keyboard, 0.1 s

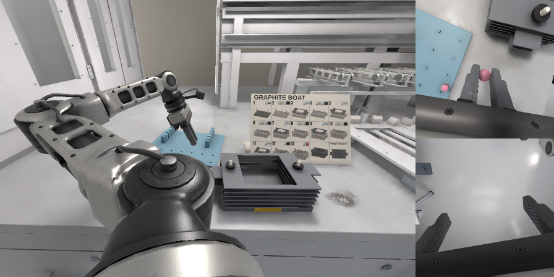R 243 236 -603, 0 100 0, -23 0 97, 110. L -50 282 524, 38 92 -3, -3 -2 -100, 17. Base. Head 77 28. Camera 1260, 0 47 88, 100 0 0

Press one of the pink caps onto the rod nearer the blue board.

L> d20 r1 s15 e3 x17
